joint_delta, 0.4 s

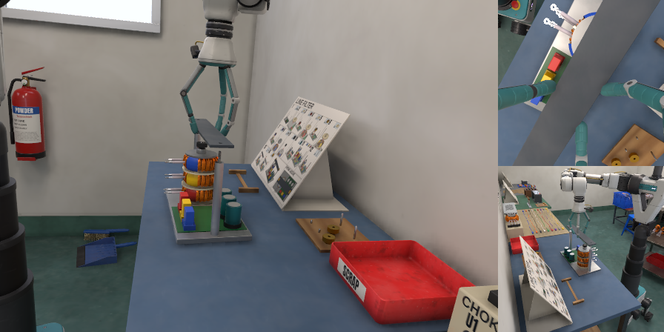R joints 96 53 -93 107 -87 90 -112, 465 -187 212, 0 0 -100, 97 -24 0, 56, tips 0 -39 199, 28 16 199, -27 17 199. Torso joints 414. Base. Camera 97 -971 373, 50 82 -27, 86 -50 9

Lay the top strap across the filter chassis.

R490498497499491491501485t500514498i497490498m503490499 B500500500
